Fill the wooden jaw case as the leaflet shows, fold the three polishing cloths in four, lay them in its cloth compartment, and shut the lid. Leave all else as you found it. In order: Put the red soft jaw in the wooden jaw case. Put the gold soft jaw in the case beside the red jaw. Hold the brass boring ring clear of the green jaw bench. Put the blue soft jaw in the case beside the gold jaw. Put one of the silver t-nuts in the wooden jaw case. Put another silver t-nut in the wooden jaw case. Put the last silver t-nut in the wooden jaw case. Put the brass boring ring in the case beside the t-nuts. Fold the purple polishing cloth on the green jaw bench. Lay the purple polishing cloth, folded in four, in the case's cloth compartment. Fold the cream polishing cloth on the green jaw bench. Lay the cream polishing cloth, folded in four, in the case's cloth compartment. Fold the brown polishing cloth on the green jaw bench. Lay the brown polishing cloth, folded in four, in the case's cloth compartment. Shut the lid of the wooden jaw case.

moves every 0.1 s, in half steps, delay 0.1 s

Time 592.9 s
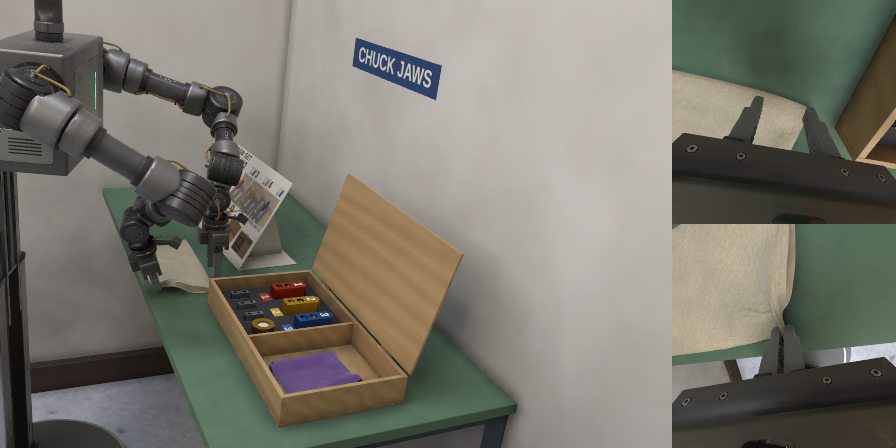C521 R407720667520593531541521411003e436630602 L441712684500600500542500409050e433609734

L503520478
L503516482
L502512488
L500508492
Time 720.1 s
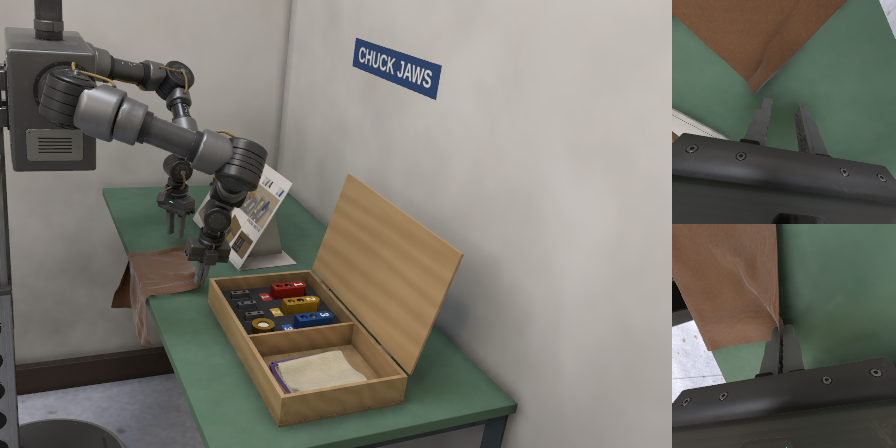C521 R433717674480597510590514542002e462613619 L401714745499600502415498552030e388603787

hold
hold
L499494494498492499540
L498490489497484498540
L496490482498476496540
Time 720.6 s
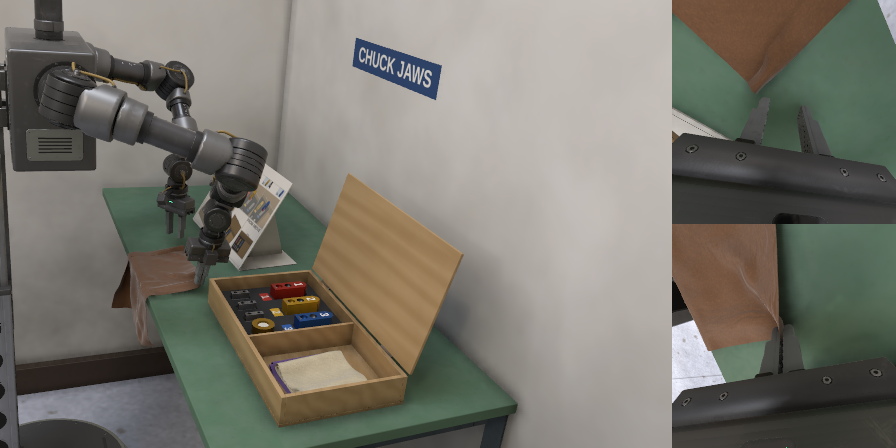C521 R433717674480597510590514542002e462613619 L401714744499600501413498550043e388603787

L494494481500474497540
L494498478498472499540
L495500476498472499531
L496502475498472499500
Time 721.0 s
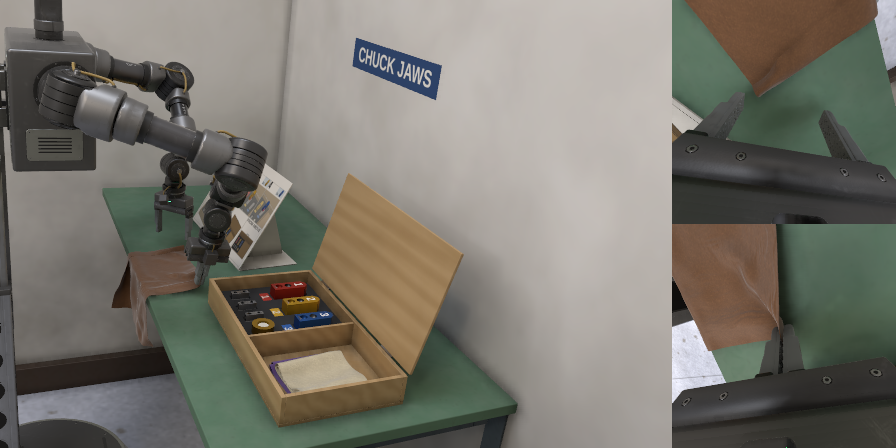C521 R433717674480597510590514542002e462613619 L400713740500600500406500535100e387604787

L496502475500474500500
L495502476500472500500
L494502475500472500500
L495502474500472500500
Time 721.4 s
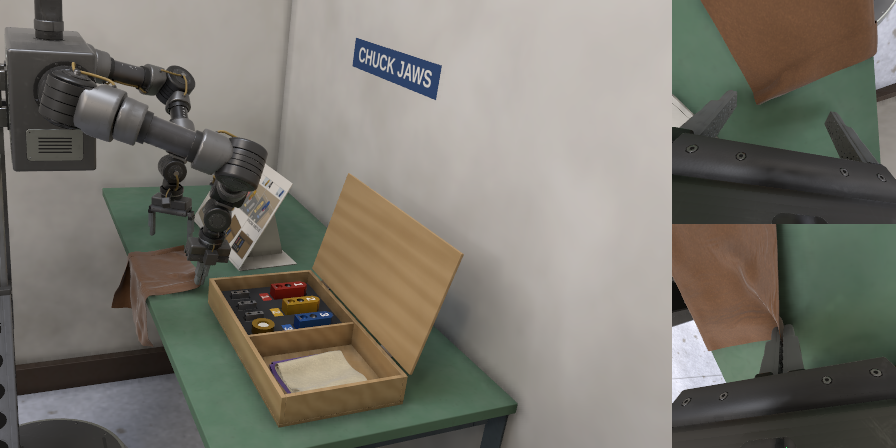C521 R433717674480597510590514542002e462613619 L399713736501600500402500517110e389607785

L496502475500474500500
L496502475500474500500
L495502476500472500500
L494502475500472500500
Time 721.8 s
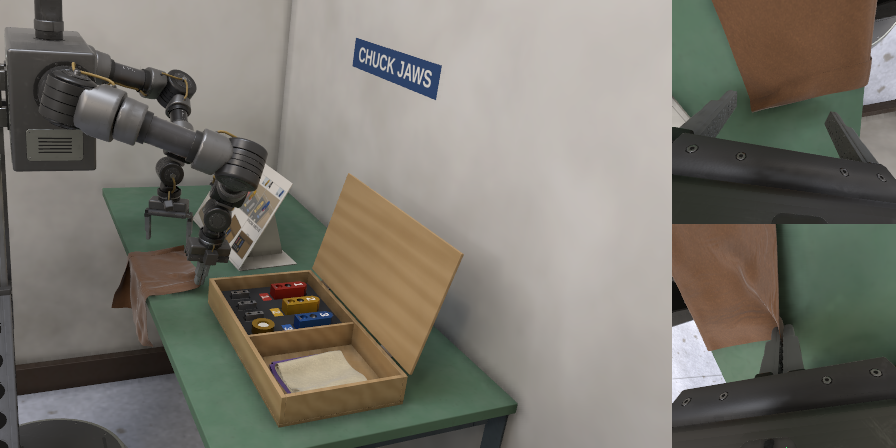C521 R433717674480597510590514542002e462613619 L399713731500600501400500500110e390609782

L494502475498472499500
L496502475498474499500
L495502476500474500500
L495504476500474500500
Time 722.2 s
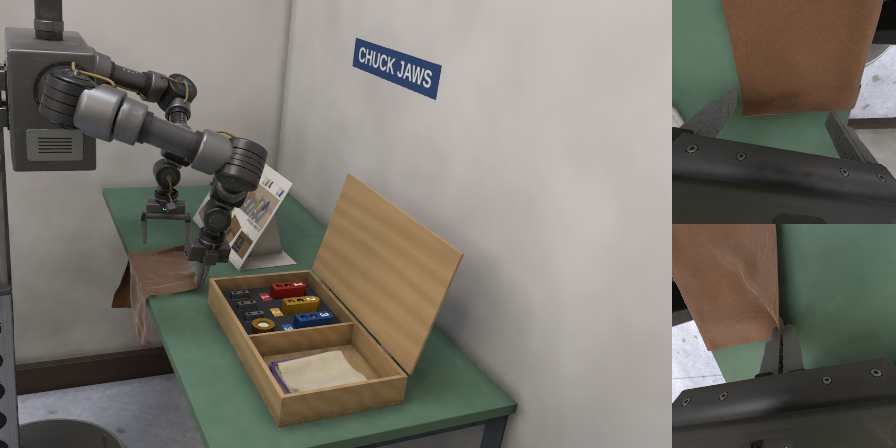C521 R433717674480597510590514542002e462613619 L398714727501600500402501482110e392612779

L495506476500474500500
L498510479500478500500
L499514482500482500500
L498518483500486500500
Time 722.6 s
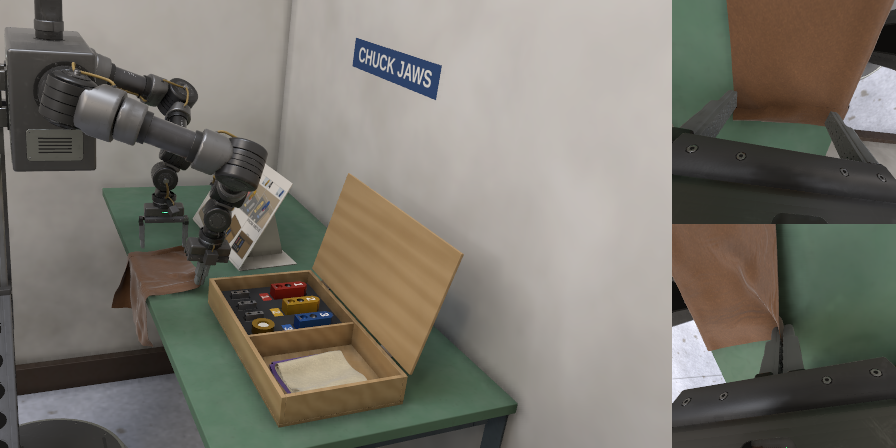C521 R433717674480597510590514542002e462613619 L397715723500600501406501467110e393614776

L498520486500490500500
L500518487500492500500
L500518490500492500500
L499512492
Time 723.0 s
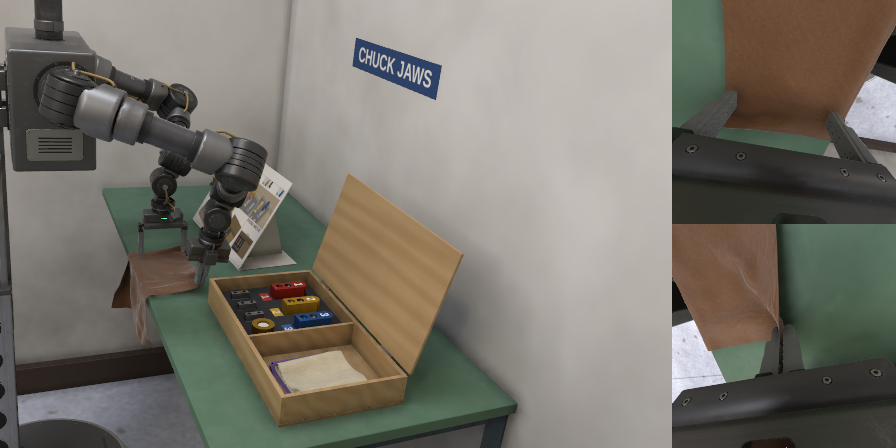C521 R433717674480597510590514542002e462613619 L397719720500600501408500460110e393618773

L501508496500496500500
L501504498
hold
hold
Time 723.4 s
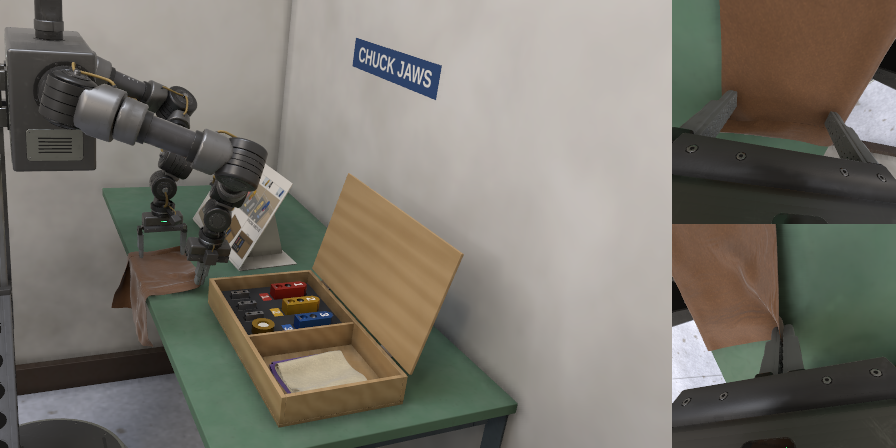C521 R433717674480597510590514542002e462613619 L397720719500600501409500458110e393620772

hold
L498502499
L498506499498500499500
L499508502
L498506503
L496504505
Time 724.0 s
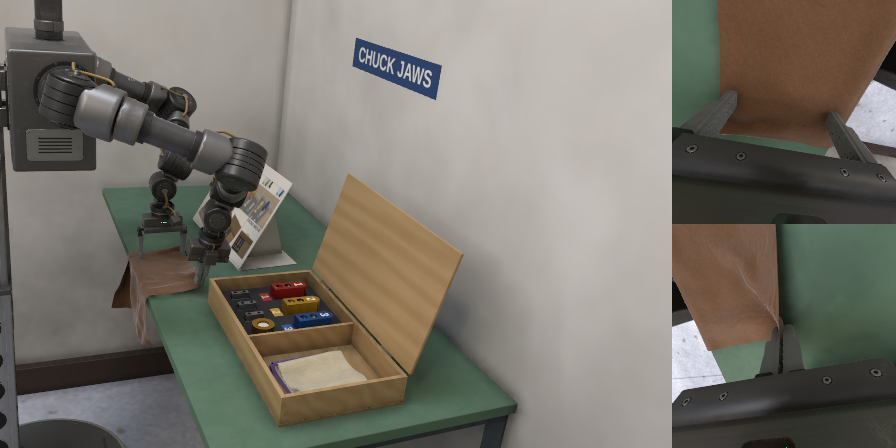C521 R433717674480597510590514542002e462613619 L397721719501600500409501458110e392621772

L494502508e500494507
L492500514
L490498520
L489500522
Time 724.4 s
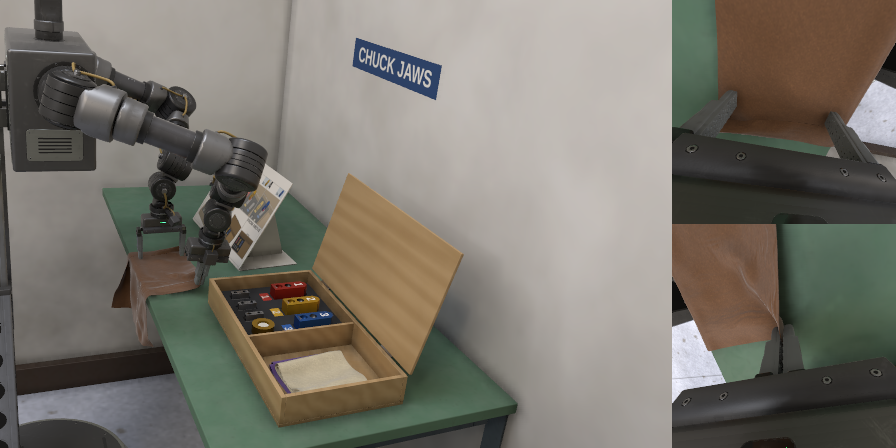C521 R433717674480597510590514542002e462613619 L396722721501600500409501458110e392620773

L488500526
L488500523
L488500526
L488500523
